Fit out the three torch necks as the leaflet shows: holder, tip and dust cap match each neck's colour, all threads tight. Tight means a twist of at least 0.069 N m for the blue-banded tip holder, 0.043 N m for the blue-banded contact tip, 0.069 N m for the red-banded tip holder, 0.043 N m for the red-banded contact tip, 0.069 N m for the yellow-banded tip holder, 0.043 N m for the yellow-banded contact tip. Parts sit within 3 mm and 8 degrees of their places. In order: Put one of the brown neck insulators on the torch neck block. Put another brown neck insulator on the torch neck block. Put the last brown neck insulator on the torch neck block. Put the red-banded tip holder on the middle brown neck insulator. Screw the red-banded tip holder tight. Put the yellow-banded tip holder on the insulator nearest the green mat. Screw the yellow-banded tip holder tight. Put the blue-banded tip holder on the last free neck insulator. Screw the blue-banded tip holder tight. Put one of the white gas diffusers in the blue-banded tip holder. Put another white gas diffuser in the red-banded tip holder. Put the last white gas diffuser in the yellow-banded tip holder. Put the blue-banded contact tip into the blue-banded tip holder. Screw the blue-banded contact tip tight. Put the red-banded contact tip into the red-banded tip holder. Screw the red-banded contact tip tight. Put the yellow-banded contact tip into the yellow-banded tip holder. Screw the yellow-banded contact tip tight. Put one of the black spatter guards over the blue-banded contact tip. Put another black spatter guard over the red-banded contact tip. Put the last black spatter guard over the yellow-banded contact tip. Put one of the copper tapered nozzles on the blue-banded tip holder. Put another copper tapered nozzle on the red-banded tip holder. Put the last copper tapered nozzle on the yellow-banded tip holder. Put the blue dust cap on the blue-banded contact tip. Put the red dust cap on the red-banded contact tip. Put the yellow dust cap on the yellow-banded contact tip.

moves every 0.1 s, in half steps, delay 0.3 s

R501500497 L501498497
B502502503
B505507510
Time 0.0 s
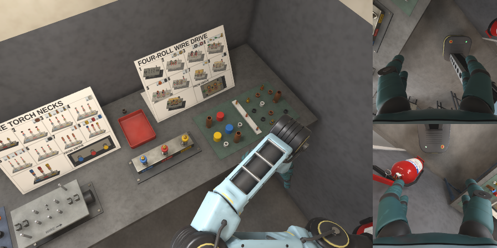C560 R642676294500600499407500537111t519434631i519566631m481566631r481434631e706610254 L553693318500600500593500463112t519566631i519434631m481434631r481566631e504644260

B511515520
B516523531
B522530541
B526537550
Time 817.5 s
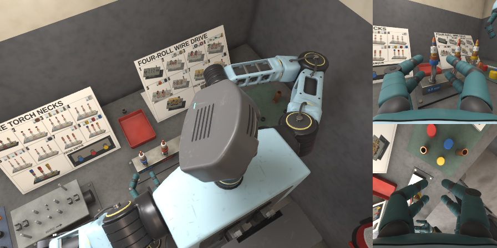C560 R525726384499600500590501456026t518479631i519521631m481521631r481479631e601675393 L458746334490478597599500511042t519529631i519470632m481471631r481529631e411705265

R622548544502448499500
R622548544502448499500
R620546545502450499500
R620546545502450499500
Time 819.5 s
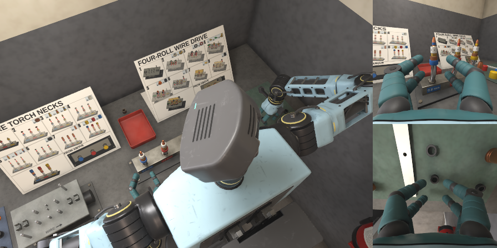C560 R584766407499600500585501553030t518477631i519523631m481523631r481477631e630665366 L458746334490478597599500511042t519529631i519470632m481471631r481529631e411705265

hold
R499498498
R497498499
hold
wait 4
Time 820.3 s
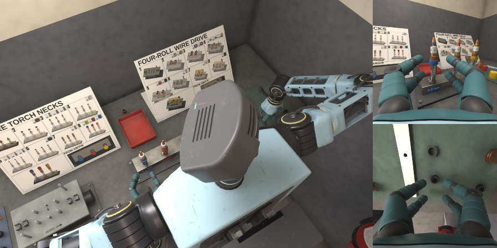C560 R584766407499600500585501553030t518477631i519523631m481523631r481477631e630665366 L458746334490478597599500511042t519529631i519470632m481471631r481529631e411705265

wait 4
R500502496
R501506493
R500510491
R503512492
R503512492
R501512493
R500512496
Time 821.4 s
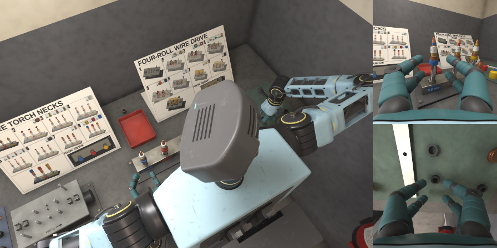C560 R584767407499600500585500553030t518477631i519523631m481523631r481477631e630665366 L458746334490478597599500511042t519529631i519470632m481471631r481529631e411705265

R498512496
R498512496
R498512496
R501510497
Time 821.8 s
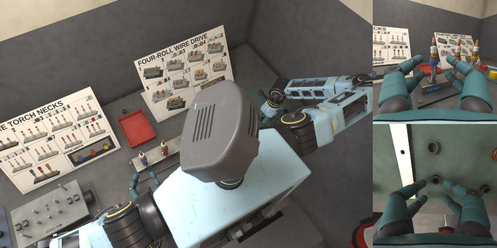C560 R584770406499600500585501553030t518477631i519523631m481523631r481477631e629666367 L458746334490478597599500511042t519529631i519470632m481471631r481529631e411705265

R501508497
hold
hold
R499500498
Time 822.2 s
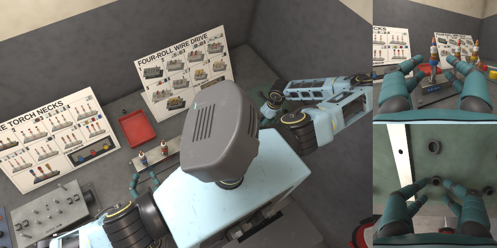C560 R584771406499600500585501553030t518477631i519523631m481523631r481477631e629667368 L458746334490478597599500511042t519529631i519470632m481471631r481529631e411705265

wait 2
R500500500
hold
R500500500
R500500500
Rt500504500i500496500m500495500r500505500
hold
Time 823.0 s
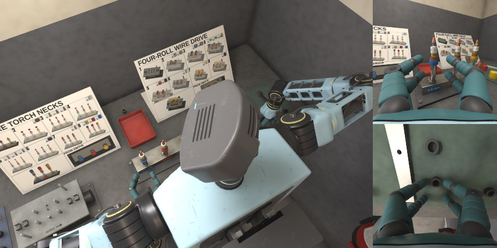C560 R584772406499600500585500553030t518477631i519523631m481523631r481477631e629667368 L458746334490478597599500511042t519529631i519470632m481471631r481529631e411705265

Rm500495500r500505500
Rt500504500i500496500m500495500r500505500
Rt500504500i500496500m500495500r500505500
Ri500496500m500495500r500505500
Rt500504500i500496500m500495500r500505500
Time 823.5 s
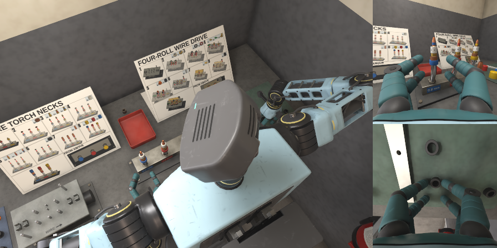C560 R584772406499600500585500553022t518481631i519519631m481518631r481482631e628667368 L458746334490478597599500511042t519529631i519470632m481471631r481529631e411705265

Rt500499500i500501500m500495500r500505500
Rm500495500r500505500
Rm500495500r500505500
Rm500495500r500505500
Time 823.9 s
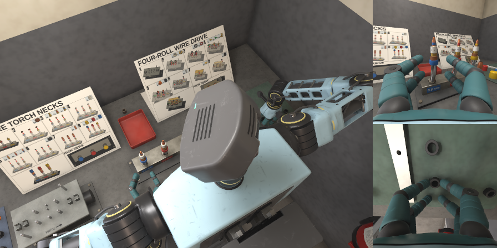C560 R584772406499600500585501553017t518484631i519517631m481512631r481488631e628667368 L458746334490478597599500511042t519529631i519470632m481471631r481529631e411705265

Rm500495500r500505500
Rt500502500i500497500m500497499r500503499
Rt500506498i500491497m500492496r500508496
Rt500509497i500485495m500487493r500513493
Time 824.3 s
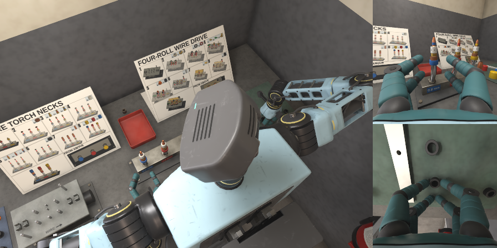C560 R584772406499600500585500553019t518483631i519518631m481507631r481493631e628667368 L458746334490478597599500511042t519529631i519470632m481471631r481529631e411705265

Rt500509497i500485495m500486493r500514493
hold
Ri500487495
hold
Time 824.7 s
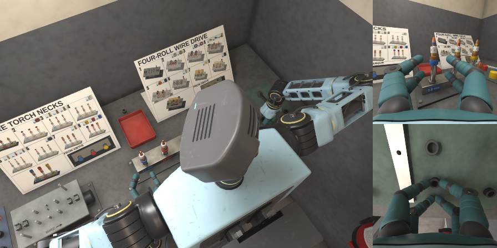C560 R584772406499600500585500553014t518485630i519515630m481506630r481494630e628667368 L458746334490478597599500511042t519529631i519470632m481471631r481529631e411705265

hold
R501496497
R501494497
R501492497
R499490498
R499486498
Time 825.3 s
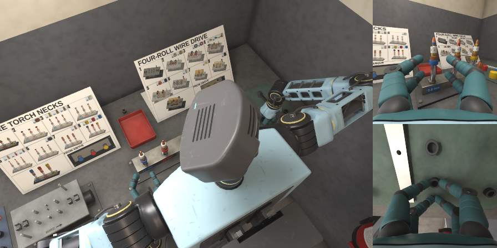C560 R584772406499600500585501553014t518485630i519515631m481506630r481495630e629667368 L458746334490478597599500511042t519529631i519470632m481471631r481529631e411705265

R501484497
R501486497
hold
hold
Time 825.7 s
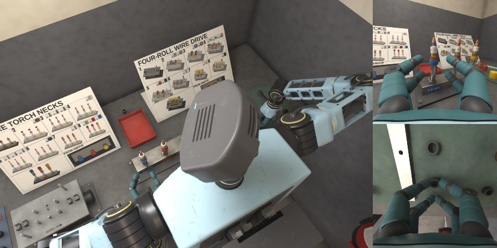C560 R584770406499600500585500553014t518485630i519515631m481506630r481495630e629666367 L458746334490478597599500511042t519529631i519470632m481471631r481529631e411705265

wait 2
R499494498
R499486498
R501470497
R501454497
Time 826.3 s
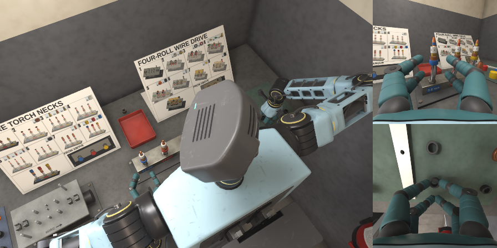C560 R585769406499600500585500553014t518485630i519515631m481506630r481495630e629666367 L458746334490478597599500511042t519529631i519470632m481471631r481529631e411705265

R499434498e518480470
R497418497
R485400496
R472392491
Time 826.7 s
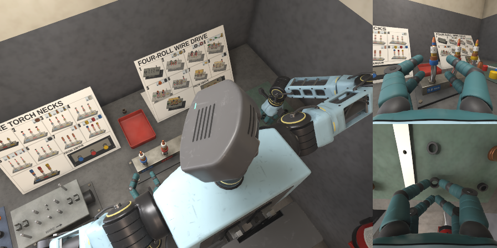C560 R585763406499600500585500553014t518485630i519515631m481506630r481495630e631663364 L458746334490478597599500511042t519529631i519470632m481471631r481529631e411705265

R443400484
R415418476
R392440469
R382452465
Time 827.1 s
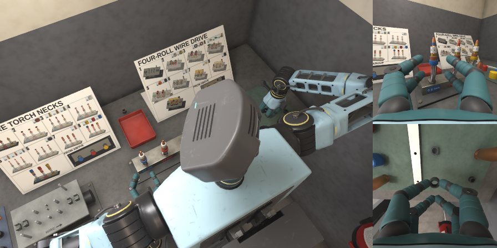C560 R582749406499600501585500553014t518485630i519515631m481506630r481495630e633660359 L458746334490478597599500511042t519529631i519470632m481471631r481529631e412705265

R377460464498498501500
R377462464
R378462462
R379460459500498500500
